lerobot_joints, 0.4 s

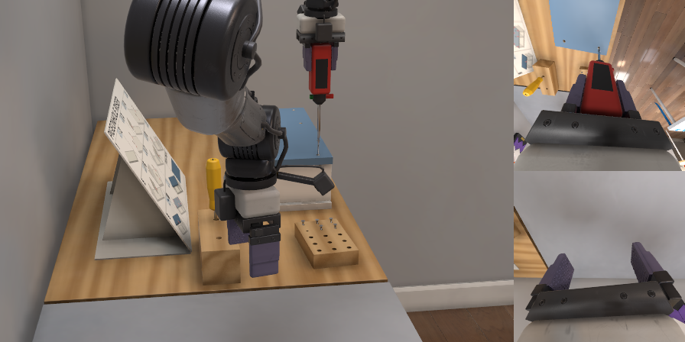R joints 11 61 -115 123 -12 -62 61, -20 -290 997, 0 0 -100, 72 -69 0, 94. L joints -50 74 -82 126 -48 -62 60, -202 350 1112, -1 1 -100, 83 56 0, 42. Torso joints 772. Base. Camera 439 -1121 1477, -45 82 -36, 88 47 -1
{"right_j1.pos": 11.1, "right_j2.pos": 61.5, "right_j3.pos": -114.6, "right_j4.pos": 123.4, "right_j5.pos": -12.2, "right_j6.pos": -62.4, "right_j7.pos": 61.4, "right_grip.pos": 100, "left_j1.pos": -49.6, "left_j2.pos": 73.8, "left_j3.pos": -81.6, "left_j4.pos": 126.0, "left_j5.pos": -48.4, "left_j6.pos": -61.6, "left_j7.pos": 60.0, "left_grip.pos": 45, "t1.pos": 772.4, "forward.pos": 0.0, "left.pos": 0.0, "turn_left.pos": 0.0}

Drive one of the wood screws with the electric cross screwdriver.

{"right_j1.pos": 11.1, "right_j2.pos": 61.4, "right_j3.pos": -114.6, "right_j4.pos": 123.4, "right_j5.pos": -12.2, "right_j6.pos": -62.4, "right_j7.pos": 61.4, "right_grip.pos": 100, "left_j1.pos": -49.3, "left_j2.pos": 73.5, "left_j3.pos": -81.4, "left_j4.pos": 125.6, "left_j5.pos": -48.1, "left_j6.pos": -61.2, "left_j7.pos": 59.8, "left_grip.pos": 34, "t1.pos": 772.6, "forward.pos": 0.0, "left.pos": 0.0, "turn_left.pos": 0.0}
